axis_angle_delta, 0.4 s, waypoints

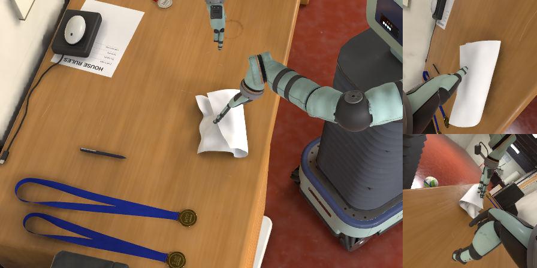R 388 -404 847, -1 1 -100, 56 83 1, 39, tips 13 4 105, 12 74 105, 6 37 62. L 485 -120 835, 2 49 -87, -68 65 35, 23, tips 47 -87 63, 22 -118 84, 4 -127 89. Camera 953 577 2253, -21 -45 -87, -85 52 -6

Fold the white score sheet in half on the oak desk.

right position: 6.5 -3.6 -0.6; rotation: -0.01 -0.02 1.00 16.7; gripper: 3.9; thumb: 0.0 0.0 0.0; index: 0.0 0.0 0.0; middle: 0.0 0.0 0.0
left position: -0.2 -0.7 -3.3; rotation: 0.17 0.04 0.99 3.3; gripper: 2.4; thumb: 0.0 0.0 0.0; index: 0.0 -0.2 -0.3; middle: 0.0 -0.3 -0.4
